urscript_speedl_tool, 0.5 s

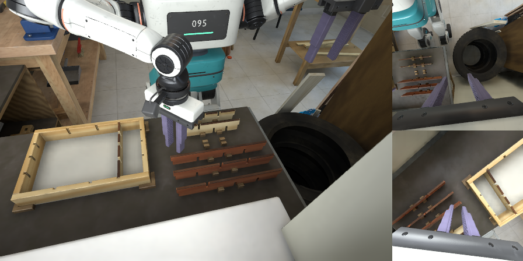R -35 459 352, -1 100 -1, -84 0 54, 25. L 352 277 528, 0 100 -1, 96 0 26, 63. Base. Camera 576, 4 75 66, 100 -5 0

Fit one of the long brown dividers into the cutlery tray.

speedl(in_tool([-0.127, -0.215, 0.010, -0.02, -0.02, 1.21]), a=5) # right
rq_move(205) # right
speedl(in_tool([0.000, 0.000, 0.000, 0.00, 0.00, 0.00]), a=5) # left
rq_move(130) # left
set_base([0.000, 0.000, 0.000])
